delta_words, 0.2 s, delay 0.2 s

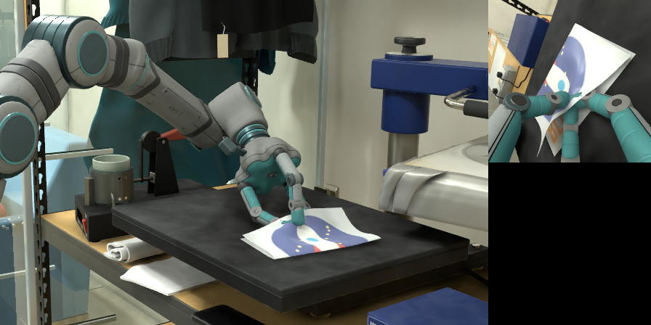R 94 386 1281, 36 58 -73, -25 82 52, 0, tips 0 -10 174, 6 5 174, -7 6 174. Camera 408, 0 22 98, 100 -2 0

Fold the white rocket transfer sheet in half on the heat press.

R left 2 up 8 away 4 tipaway 4 tipleft 2t500492502i502500498m498499498
